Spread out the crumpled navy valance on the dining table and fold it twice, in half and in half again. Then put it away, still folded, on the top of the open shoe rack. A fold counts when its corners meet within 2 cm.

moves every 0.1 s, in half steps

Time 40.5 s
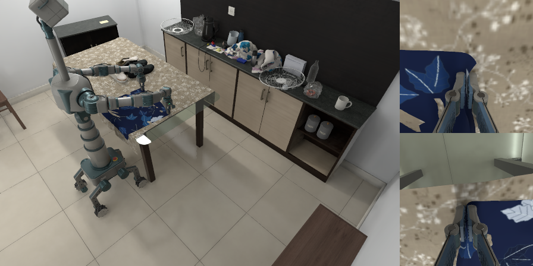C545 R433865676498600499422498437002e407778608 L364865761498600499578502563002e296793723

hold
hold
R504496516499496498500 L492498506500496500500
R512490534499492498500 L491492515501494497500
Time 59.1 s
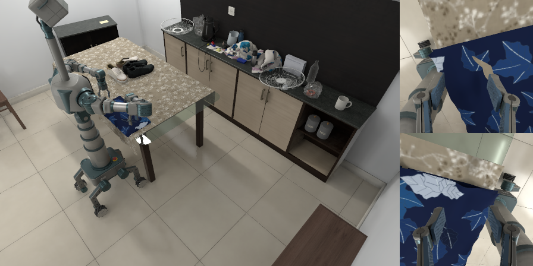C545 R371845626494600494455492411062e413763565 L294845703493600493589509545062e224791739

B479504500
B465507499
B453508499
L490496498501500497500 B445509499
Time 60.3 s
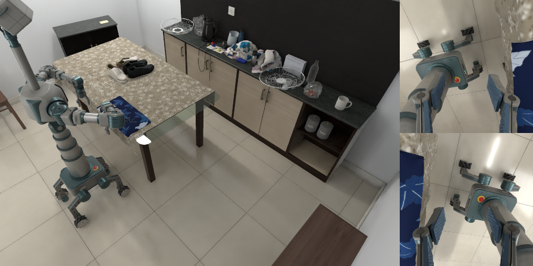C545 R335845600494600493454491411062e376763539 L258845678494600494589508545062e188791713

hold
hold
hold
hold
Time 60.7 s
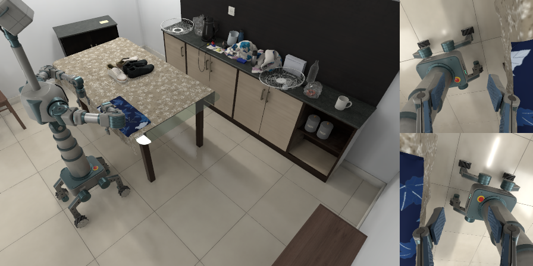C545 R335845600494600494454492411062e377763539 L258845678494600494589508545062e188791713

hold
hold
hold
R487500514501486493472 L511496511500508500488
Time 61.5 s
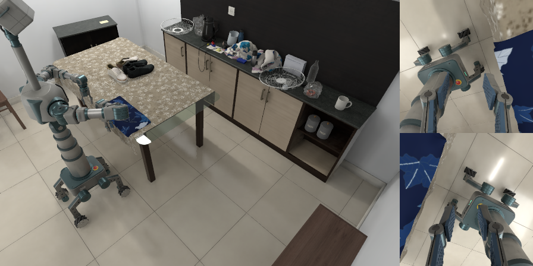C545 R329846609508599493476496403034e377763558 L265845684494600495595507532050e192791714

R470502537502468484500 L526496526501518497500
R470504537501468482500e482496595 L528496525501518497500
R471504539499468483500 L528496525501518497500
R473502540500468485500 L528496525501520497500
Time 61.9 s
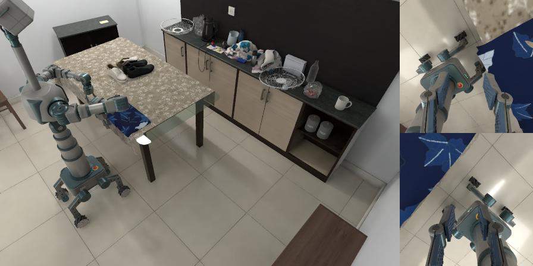C545 R323847618522598497500497400034e373763578 L271845690495600496598506518050e197791715

R471502539502468484500 L528496525501518497500
R473502538502468484500 L527496523502518499500
R473502538500468485500 L527496523502518499500
R473502538500468485500 L528496525501518497500
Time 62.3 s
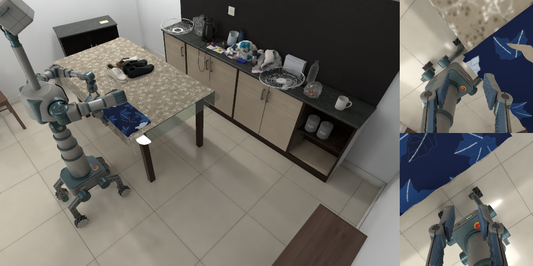C545 R317848627533594503523495403034e366763594 L277845696495600497600505504050e201791716

R473502538501468482500 L528496525501518497500
R470502537502468484500 L528496525501518497500
R473502538502468484500 L528496525501518497500
R473502538500468485500 L529496522501520497500
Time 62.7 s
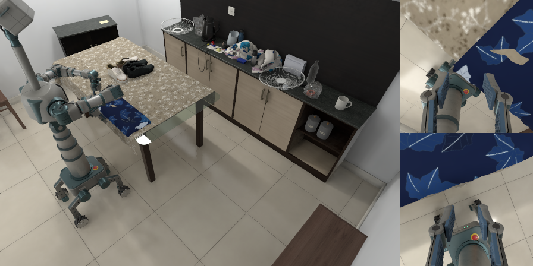C545 R311849635543589513545491411034e357764608 L283844702496600497599503490050e206791716

R473502538500468485500 L529496522501518497500
R471502539502468484500 L530496524503518497500
R471502539502466484500 L528496525504518498500
R473502538501466482500 L528496525502518499500
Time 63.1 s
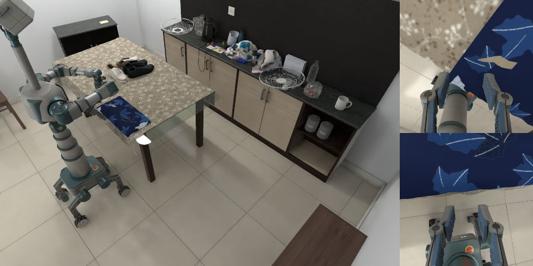C545 R305851644549584524564484425034e346763618 L290844708497600499597502477050e211790716

R473502538501468482500 L529496522501518497500
R471502539500468485500 L528494525501518497500
R471500539500468485500e464504524 L528494525501518497500
R471500539500468485500e470522517 L530496524501518497500
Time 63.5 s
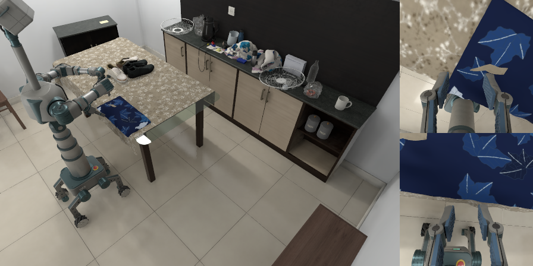C545 R299851653552578536577475442034e336763625 L296844714499600499593501464050e216789716

R471502539500468485500e477532512 L529496522501520497500
R471502539502468484500e481530510 L529494522503518497500
R470502537502468484500e482524510 L527496523503518497500
R472506531496470484500e483526507 L523500518502516499500
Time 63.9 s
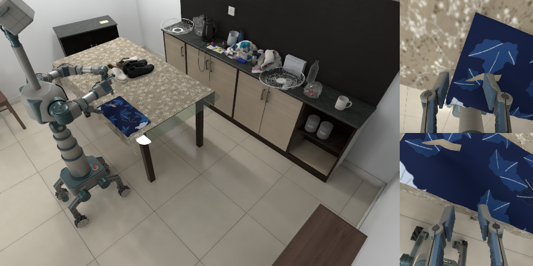C545 R293853662551572548585465461034e331770628 L302844719500600500587500451050e221789716

R474510526490472482500e479530507 L518502516502512499500
R474512522488474481500e479530507 L516506513501510497500
R473512518485474480500e479528507 L513508510499510498500
R475512517485474480500e478530505 L512508508499508498500
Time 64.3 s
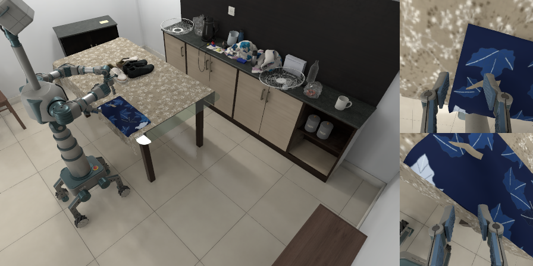C545 R287856667552570550585449483034e326776630 L305846722501600499583499444050e225789715

R476512519485476480500e480528504 L513508510499508498500
R477512518484476478500e476530504 L513508510499510498500
R475512517484476478500e476528504 L511508511499510498500
R475512517485476480500e477526503 L511508511501508497500
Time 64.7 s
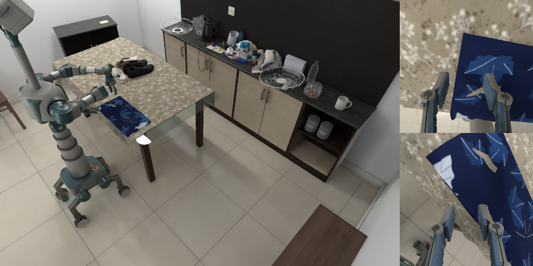C545 R282859672554567551577436504034e321782631 L308849725502600498579497439050e228789715

R473512518483476481500e477528501 L512508508501508497500
R476512519483474481500e475526502 L513508510500508500500
R476512519485474480500e471520504 L513508510500508500500
R476512519485476480500e476530499 L513508510499510498500
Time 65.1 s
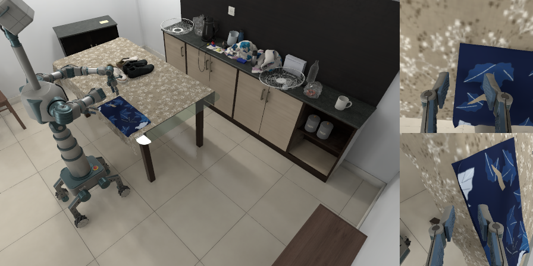C545 R277863677554566552563427526034e315787631 L311852728502600497575497434050e231790714

R475512517484476478500e481544491 L513508510501510497500
R475512517484474478500e485552485 L513508510501508497500
R477510516486476482500e485550485 L512506508499508498500
R487506510491486489500e491532489 L506502504
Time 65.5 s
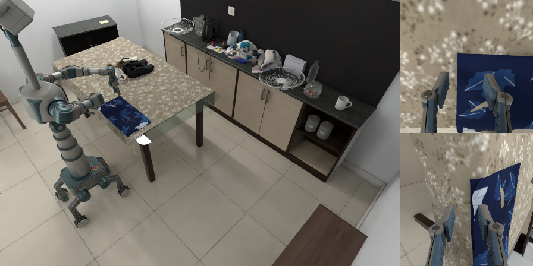C545 R272866681555565553547424545034e311797629 L313854730503600496571495429050e234791712

hold
hold
hold
hold
hold
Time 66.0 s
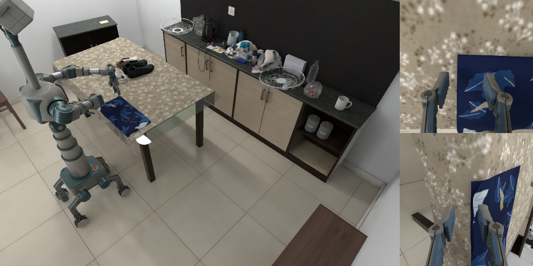C545 R272866681555564554546423545034e311799628 L314854730503600497571495429050e234791712

hold
R500496496 L500496496
hold
hold
hold
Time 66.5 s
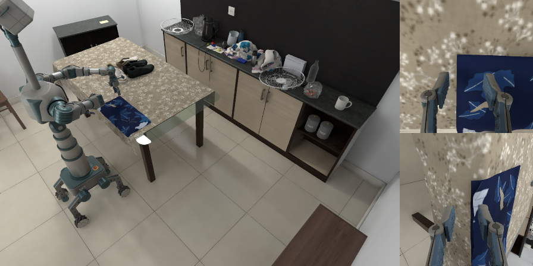C545 R272866681555564554546423545034e311799628 L314854730503600497571495429050e234791712

R511502511500500500508 L499502498
R522508521 L499510498
R526508526 L501514497
R525504524 L501514497
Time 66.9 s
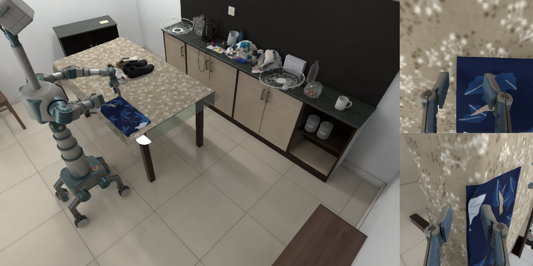C545 R276868685555564553546424545042e312798628 L314857730503600497570495429050e235792712

R523500523 L499512498
R519498520 L498510496
R518492516e510500498 L498508496
R514486512 L499510498
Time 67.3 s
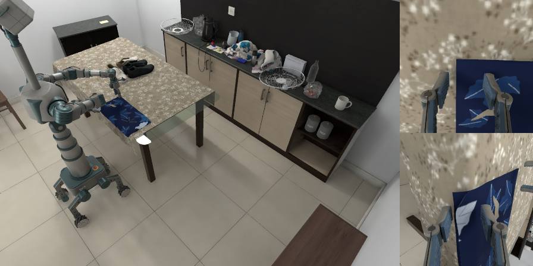C545 R281868690555565553546424545042e314797628 L314860730503600496571495429050e235793711

R509478505 L499510498
R503472501 L499510498
R502468499 L499510498
R504470500 L499512498
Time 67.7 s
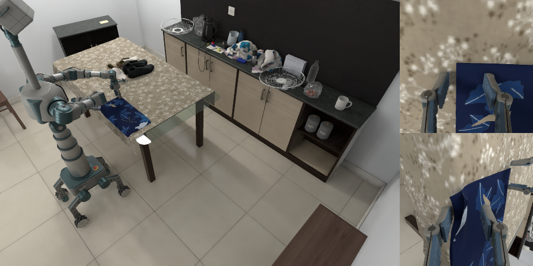C545 R281862691554565554546424546042e316794629 L314863730503600497571495429050e236794711

R506472504 L498514496
R509478507 L498514496
R506486504 L500508496
hold
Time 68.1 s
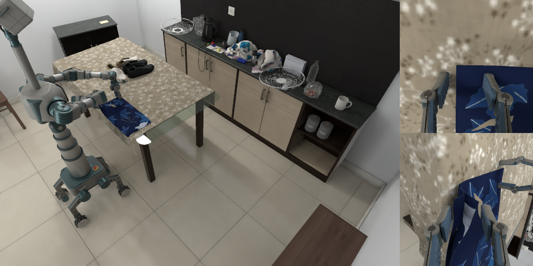C545 R283859692554564554546424545042e317791629 L314865730503600497571496429050e236795710

L501504497
hold
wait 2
R502496499
hold
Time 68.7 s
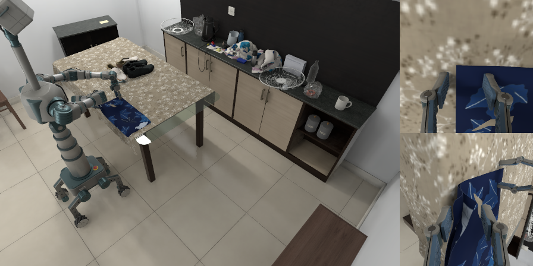C545 R283859692555564554546423545042e317791629 L314865730503600497571496429050e236795710

hold
hold
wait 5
R503500501500500500460 L510500487499500498460
R505504502500500500460 L517498480499500498460
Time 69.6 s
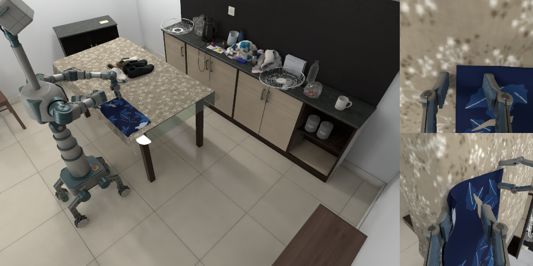C545 R283859692555564554546423545041e317791629 L314865730503600497571496429049e237795710

R505502502500500500460 L514498481499500498460
L506500489499500498461
hold
hold
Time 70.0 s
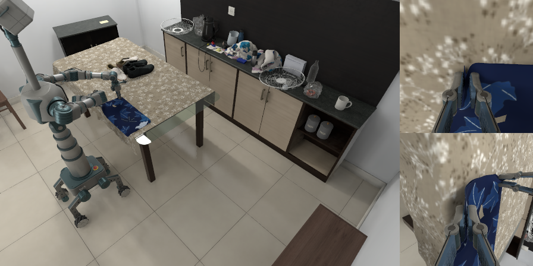C545 R284859693555564554546424546002e317791629 L316864728504600497570495429006e238795709

L498502496
hold
hold
hold
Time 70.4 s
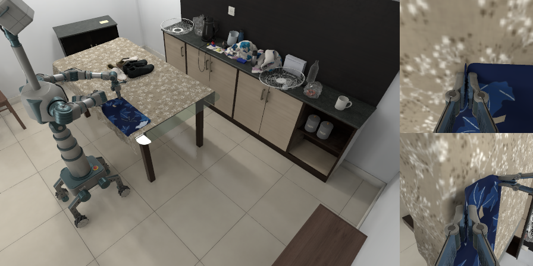C545 R284859693555564554546423545002e317791629 L316864728504600497570495429002e238796709

hold
hold
hold
hold
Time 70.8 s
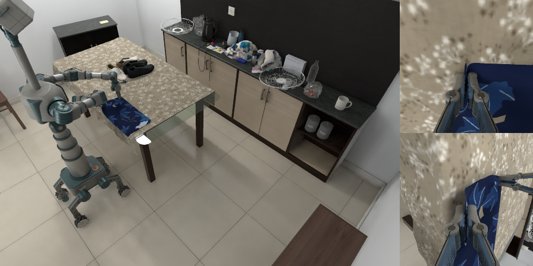C545 R284859693555564554546423545002e317791629 L316864728504600497570495429002e238796709

hold
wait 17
R501486493508508508500 L500488496501500502500
R502474490516518517500 L503474492502500504500
R504468490519522520500e519510490 L506464489503500503500
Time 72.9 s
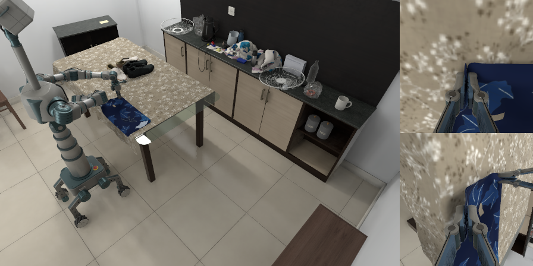C545 R284857692554565554553424538002e319791629 L317862727503600497570496429002e238794710

R505470487519522518500 L508462488503500503500
R505470487520522517500 L507462491503500503500
R502472490518522516500e508494499 L506464489502500504500
R501482493511514511500 L503478492
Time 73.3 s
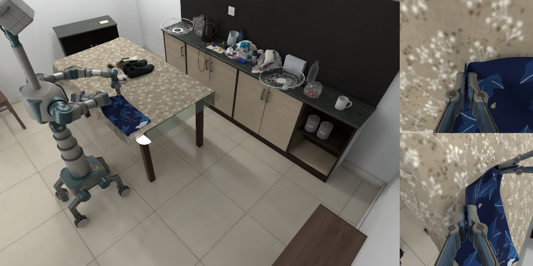C545 R285851690554564554567428518002e323792627 L318855725501600500570499429002e239791710

L500490496501500502500
R501496497
L501496497
hold
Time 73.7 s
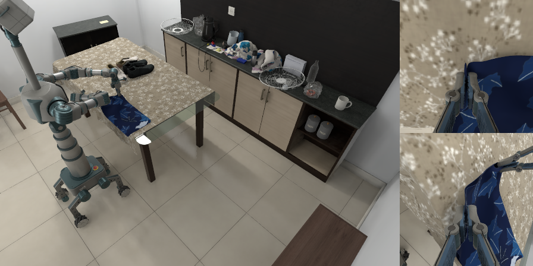C545 R285850690554564554569429515002e323792627 L318854725500600500570500429002e240791710

hold
hold
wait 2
R505488491508510508500e506492499 L505486491
R511480485514520518500e515480500 L513476484
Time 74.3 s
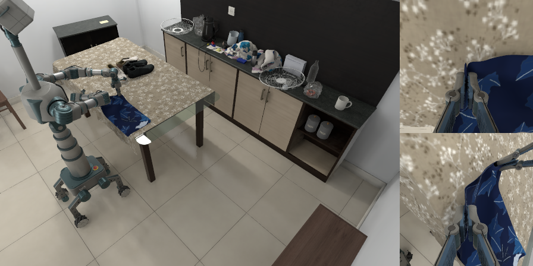C545 R286849689554564554572431509002e324791627 L319853725500600500570500429002e240790710

R516476480518524521500e521478498 L516472480
R516476480518524521500e521476498 L516474480
R516476480517524519500e519474498 L516472482
R514476481517524519500e519474498 L516474482
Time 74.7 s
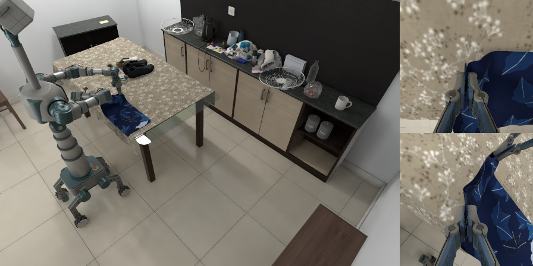C545 R289844686554566553581443488002e328785627 L323848721500600500570500429002e243788710

R514478481518524521500e518476497 L514474483
R514478481518524521500e520474496 L514474483
R514480481515524520500e518474497 L516476482502498499500
R516484480515524520500e517478495 L516482480503500501500
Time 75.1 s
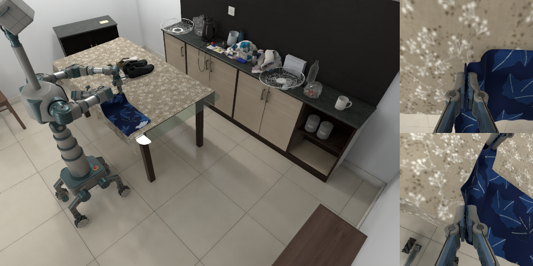C545 R292841682553567552585459467002e332780626 L326843717500600500571500429002e246787709

R516486480515524520500e517476495 L516484480504500500500
R516490480515524520500e518480492 L517486480504500500500
R517490480517524519500e518480492 L517486480504500500500
R517490480515524520500e520478491 L517484480504500500500
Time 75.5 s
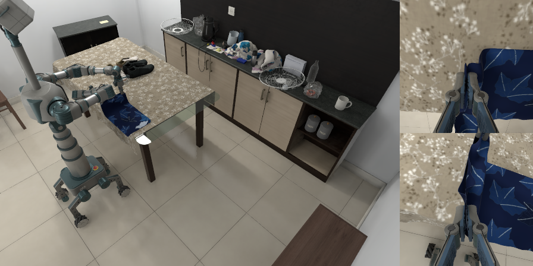C545 R295839678552569551582477448002e336775625 L330841714500600503570503429002e250785708

R516490480516524522500e522494486 L516488480505500502500
R516488480516524522500e521492487 L516486482
R515490479515524520500e518482490 L517486480503500501500
R516490480514524518500e516482491 L516488480504498500500
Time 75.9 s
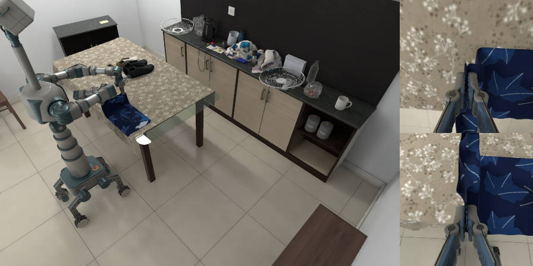C545 R299837674550570550573496432002e341772622 L334839710498600506570505429002e254784706

R508492488509516511500e510490493 L510490487
hold
hold
R499496498
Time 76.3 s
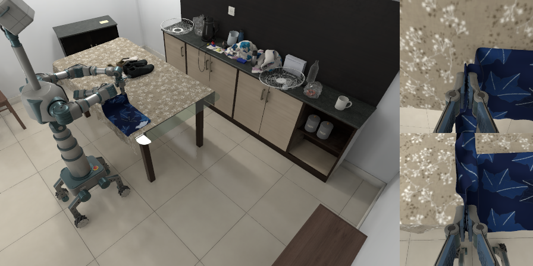C545 R299837674551571549570500429002e341770622 L334838709499600507571506430002e255784705

hold
L501496497 B500496500
B500486500
B500473501
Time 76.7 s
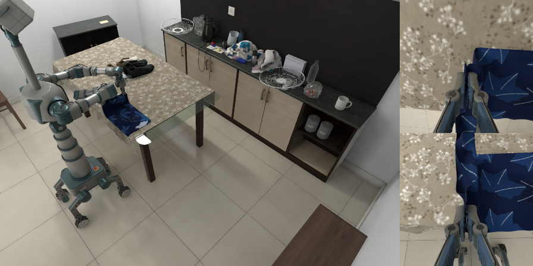C545 R301837672551571549570499429002e343770620 L336838708499600506571505430002e257784703

B501460501
B501449501
B501442501
B501438500
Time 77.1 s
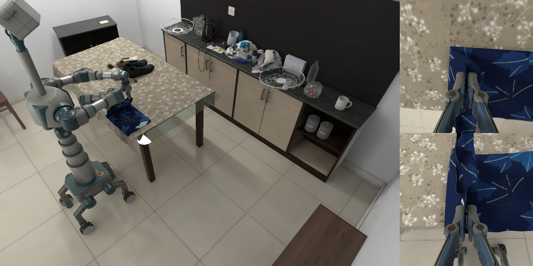C545 R318837655550571550570500429002e359770605 L353838691498600507571506430002e272783688

B501438500
L494498502500500500500 B501441501
R493498503500500500500 B501447501
B500454500
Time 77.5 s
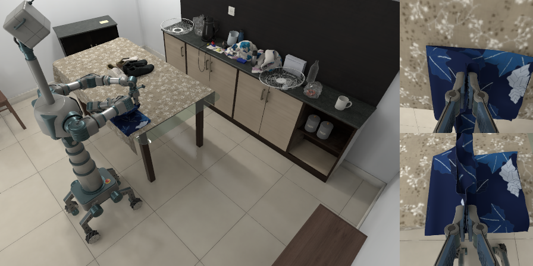C545 R337836638550571550571500429002e376770588 L371838673498600507571507430002e290783671

B500465500
B500477500
hold
hold
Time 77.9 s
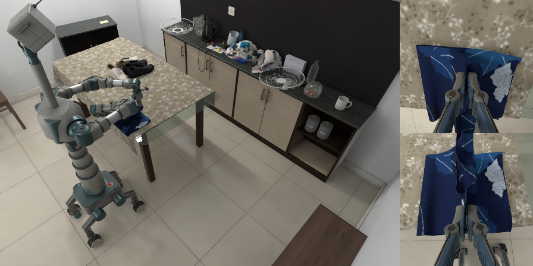C545 R343836632550571550571501429002e383770581 L377838667498600507571507430002e296784664

hold
hold
hold
hold
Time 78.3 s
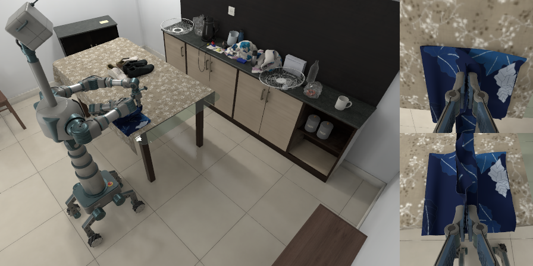C545 R341837633550571550571500429002e383770581 L376838669499600506571506430002e296784664

hold
hold
hold
hold
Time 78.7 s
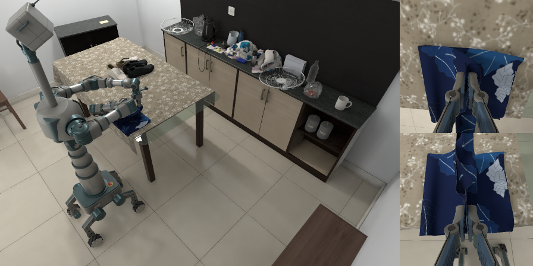C545 R342837632550571550571500429002e384770581 L376838668498600507571506430002e297784663

R505504491506510508500 L504500490503500501500 B500500500
R512510482513522516500e518510486 L514504481508500503500
R517512478517526519500e513498490 L518506475510500504500
R515510479517526519500 L518504475510500502500
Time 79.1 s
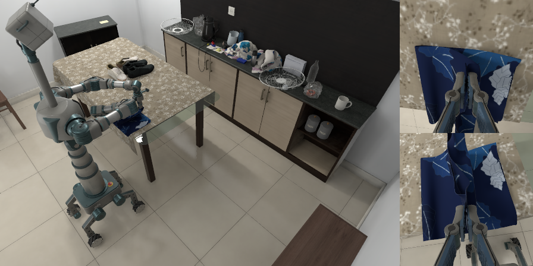C545 R344839630550571549559514420002e386771579 L379840665496599512571511430002e300784661

R513512479515526520500 L517506478508500503500
R513512479514524518500 L515504479508500503500
R516512480516524517500e518516481 L516504476508502503500
R515512479517526519500e515504485 L515506479510502502500
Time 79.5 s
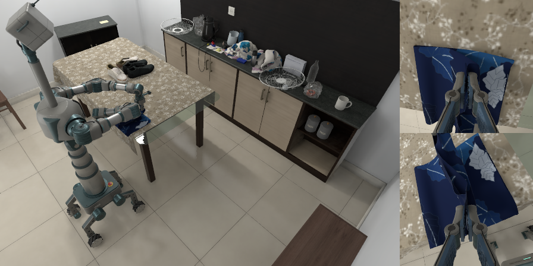C545 R347842626549573548540531414002e390775575 L383842660494598517570517430002e305784657

R514512481515526520500e516510482 L513508479510500502500
R512514482514526518500e517522480 L514512481510500504500
R511516485514526518500 L513514484510500504500
R511516485516526517500 L510516483512500503500
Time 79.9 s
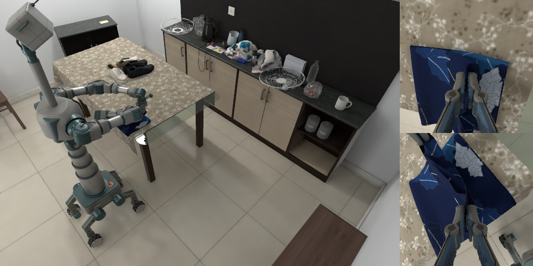C545 R350846622548574547517544412002e393779571 L386845657491597524569524432002e310784652

R511516485516526517500e516520480 L510514483512500503500
R511518485516524517500e512506486 L510514483512500503500
R511518485514524518500e513510484 L511514485512500503500
R511518485515526520500e516522476 L509516485510500504500
